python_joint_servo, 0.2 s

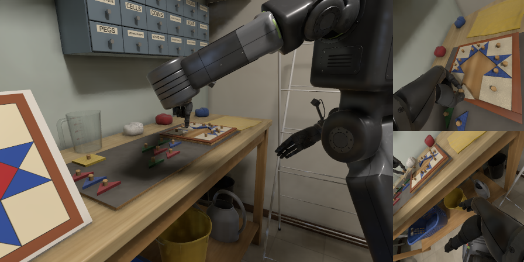R joints -16 26 -28 118 43 -45 57, 255 -8 -9, -21 87 -45, 91 0 -42, 96, tips 15 -12 123, 21 106 124, 4 106 125, -13 107 122, -28 104 102. L joints 33 58 -40 101 52 -58 19, 493 322 81, -1 0 -100, -97 23 1, 1, tips 15 -35 124, 16 -57 125, 7 -44 69, -10 -41 61, -22 -40 55. Torso joints 397. Base. Camera -390 665 305, 88 -39 -26, -41 -91 -1
right.servo_j([-0.278, 0.445, -0.491, 2.054, 0.744, -0.793, 0.999])
right.gripper.move(0.096)
right.move_thumb(0.015, -0.012, 0.123)
right.move_index(0.021, 0.106, 0.124)
right.move_middle(0.004, 0.106, 0.125)
right.move_ring(-0.013, 0.107, 0.122)
right.move_little(-0.028, 0.104, 0.102)
left.servo_j([0.573, 1.009, -0.693, 1.755, 0.915, -1.004, 0.328])
left.gripper.move(0.001)
left.move_thumb(0.015, -0.035, 0.124)
left.move_index(0.016, -0.057, 0.125)
left.move_middle(0.007, -0.044, 0.069)
left.move_ring(-0.010, -0.041, 0.061)
left.move_little(-0.022, -0.040, 0.055)
torso.move(0.397)
base.move(0.000, 0.000, 0.000)

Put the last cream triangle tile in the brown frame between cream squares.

right.servo_j([-0.278, 0.446, -0.492, 2.053, 0.745, -0.793, 0.998])
left.servo_j([0.592, 0.954, -0.720, 1.686, 0.931, -0.962, 0.227])
left.gripper.move(0.000)
left.move_thumb(0.016, -0.039, 0.123)
left.move_index(0.017, -0.053, 0.124)
left.move_middle(0.007, -0.044, 0.068)
left.move_little(-0.021, -0.040, 0.055)
